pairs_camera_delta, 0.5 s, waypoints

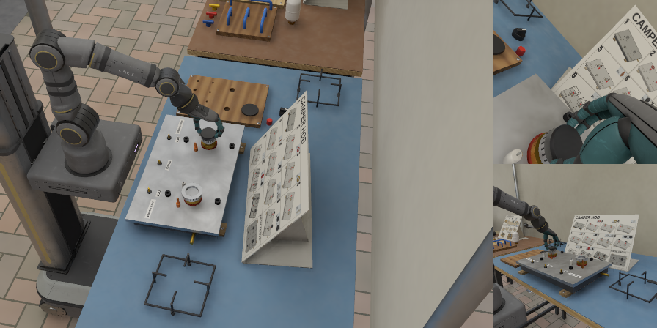R -115 -98 1575, -3 65 76, 99 15 -9, 40, tips 13 13 104, 20 65 105, 5 66 105. Base. Camera 1229, 3 -65 -76

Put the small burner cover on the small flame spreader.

position x=+2 y=+1 z=+2 rotation rx=-0.4 ry=+0.3 rz=-0.2 grip=-15 thumb thumb_x=+1 thumb_y=+12 thumb_z=-2 index index_x=-1 index_y=-7 index_z=-1 middle middle_x=+0 middle_y=-7 middle_z=-1
